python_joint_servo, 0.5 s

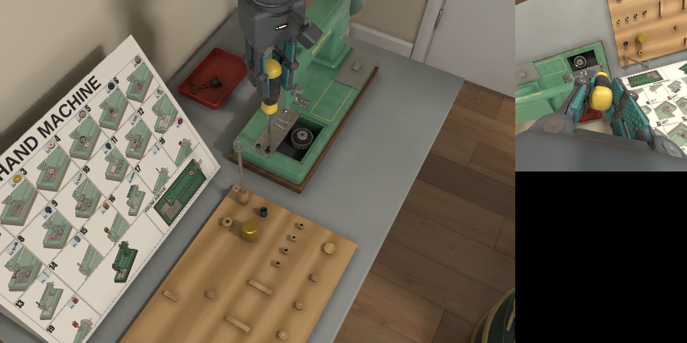R joints 115 13 67 67 119 85 -86, 889 31 241, 0 1 -100, 72 69 1, 28. Torso joints 528. Base. Camera 727 605 840, 17 -54 -82, -96 -29 -1
arm.servo_j([2.002, 0.226, 1.171, 1.171, 2.076, 1.477, -1.502])
arm.gripper.move(0.028)
torso.move(0.528)
base.move(0.000, 0.000, 0.000)

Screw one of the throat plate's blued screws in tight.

arm.servo_j([2.046, 0.196, 1.074, 1.162, 2.168, 1.434, -0.697])
arm.gripper.move(0.000)
